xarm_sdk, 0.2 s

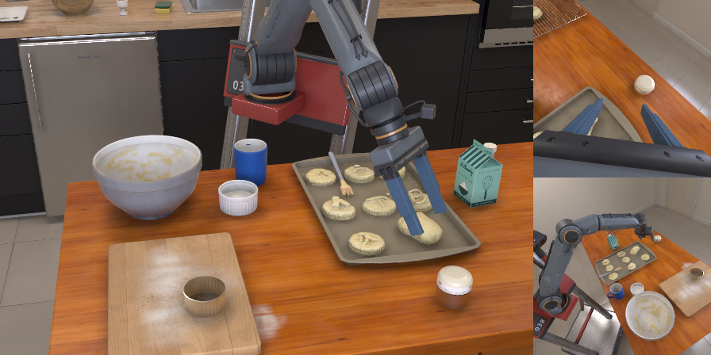R 526 666 113, 2 51 -86, 100 -7 -2, 89. Camera 1646 1043 798, -74 -49 -46, -56 83 0
arm.set_servo_cartesian([525.8, 666.4, 112.8, -178.8, -30.4, 85.3])
arm.set_gripper_position(588)

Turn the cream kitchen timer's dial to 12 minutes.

arm.set_servo_cartesian([570.4, 694.3, 111.0, -179.2, -35.4, 89.5])
